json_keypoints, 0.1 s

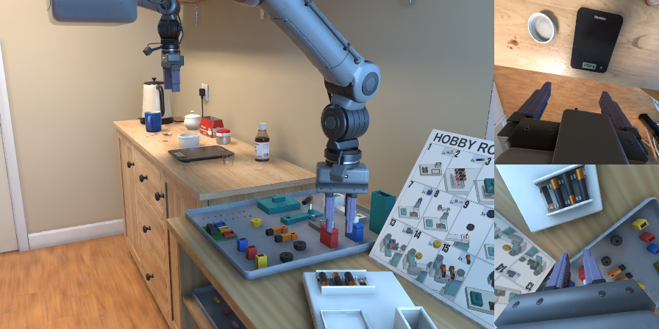R 379 -500 93, 0 1 -100, -86 50 0, 27. L 319 473 282, 0 0 -100, 0 -100 0, 94. Base. Camera -132 -1178 441, 40 88 -26, 91 -42 0
{"right": {"points": [378.3, -500.5, 213.2, 399.4, -511.6, 93.2, 358.5, -487.7, 93.2]}, "left": {"points": [319.2, 472.8, 402.5, 319.1, 415.8, 282.5, 319.2, 529.8, 282.5]}, "base": [0.0, 0.0, 0.000]}

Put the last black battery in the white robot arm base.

{"right": {"points": [400.5, -447.9, 219.5, 420.5, -459.8, 99.5, 381.2, -433.4, 99.6]}, "left": {"points": [319.4, 472.8, 402.7, 319.3, 415.8, 282.7, 319.4, 529.8, 282.7]}}
